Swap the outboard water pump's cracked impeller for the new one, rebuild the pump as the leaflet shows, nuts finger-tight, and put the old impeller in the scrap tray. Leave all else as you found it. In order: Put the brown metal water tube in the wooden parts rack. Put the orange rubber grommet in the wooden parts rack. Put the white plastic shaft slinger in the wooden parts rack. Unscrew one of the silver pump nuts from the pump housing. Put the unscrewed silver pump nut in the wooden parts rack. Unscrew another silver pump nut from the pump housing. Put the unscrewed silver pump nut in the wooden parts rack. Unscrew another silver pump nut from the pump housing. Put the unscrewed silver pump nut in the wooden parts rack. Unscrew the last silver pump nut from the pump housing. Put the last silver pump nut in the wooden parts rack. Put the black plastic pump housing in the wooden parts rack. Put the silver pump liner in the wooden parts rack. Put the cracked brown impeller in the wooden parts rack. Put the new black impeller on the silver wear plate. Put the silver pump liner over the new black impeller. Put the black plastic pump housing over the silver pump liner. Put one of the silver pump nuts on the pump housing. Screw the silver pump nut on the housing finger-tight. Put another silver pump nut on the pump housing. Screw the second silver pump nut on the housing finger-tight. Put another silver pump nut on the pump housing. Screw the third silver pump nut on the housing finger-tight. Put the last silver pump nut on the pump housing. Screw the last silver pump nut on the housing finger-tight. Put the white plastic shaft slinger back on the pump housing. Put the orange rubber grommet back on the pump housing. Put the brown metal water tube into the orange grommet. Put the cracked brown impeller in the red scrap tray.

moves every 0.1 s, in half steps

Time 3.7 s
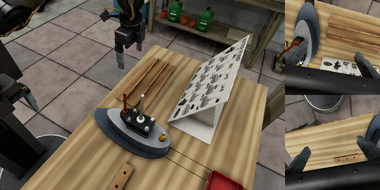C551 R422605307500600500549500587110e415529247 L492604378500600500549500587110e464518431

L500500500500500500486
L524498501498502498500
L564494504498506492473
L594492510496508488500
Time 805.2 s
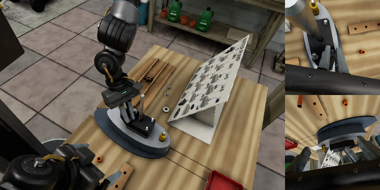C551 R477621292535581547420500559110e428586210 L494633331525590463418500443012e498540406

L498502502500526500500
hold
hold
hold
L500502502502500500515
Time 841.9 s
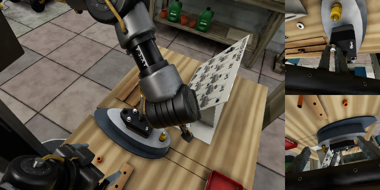C551 R477621292535581547420500559110e428586210 L513632334475588541414499449012e488537342

L504496503
L504494503
L504492503500500498500
hold
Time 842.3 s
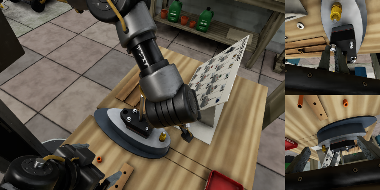C551 R477621292535581547420500559110e428586210 L513632334476588541414499450012e488537342

hold
L504492503500500498514
L504492503500500498510
hold
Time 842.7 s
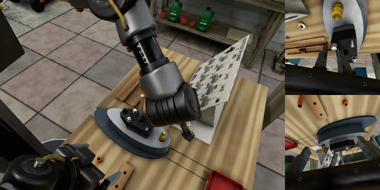C551 R477621292535581547420500559110e428586210 L513631334477588541414500450022e489536342

hold
L498502500500496500500
L498504498500482500500
L498504498500468500500
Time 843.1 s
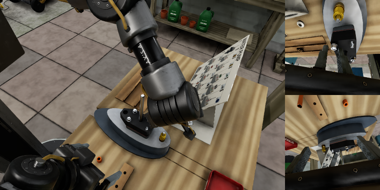C551 R477621292535581547420500559110e428586210 L513631334473588539418500443022e489537342

L498502498500460500500
L496502497500458500500
L496502497500456500500
L496502497500458500500e511508522
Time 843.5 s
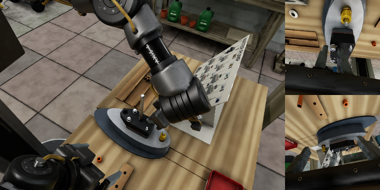C551 R477621292535581547420500559110e428586210 L513632333463588529438500421022e490541345

L498500500500458500500
L498498500500458502500e514498530
L500498500500458500500
L500500500500458500500
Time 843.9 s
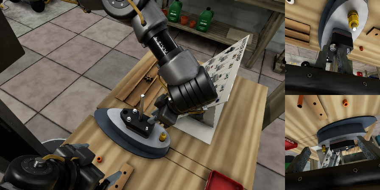C551 R477621292535581547420500559110e428586210 L513632333456588517464501407022e493541351

L498500498498458500500e518498553
L498500498498456500500
L498500498500458500500
L498502500500458500500
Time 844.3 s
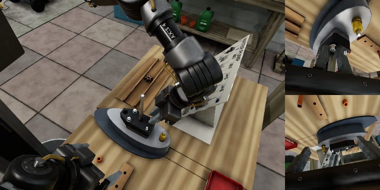C551 R477621292535581547420500559110e428586210 L512632333453588503493500400022e497542362

L500500498500458500500
L500498498500458500500e514500567
L500498500500458500500
L500498498498458500500
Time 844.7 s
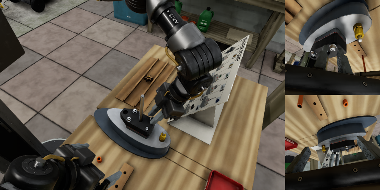C551 R477621292535581547420500559110e428586210 L512632332455588490523501403022e499543375

L500500498498458500500
L500500498500458500500
L500500498500458502500
L500498498500458502500
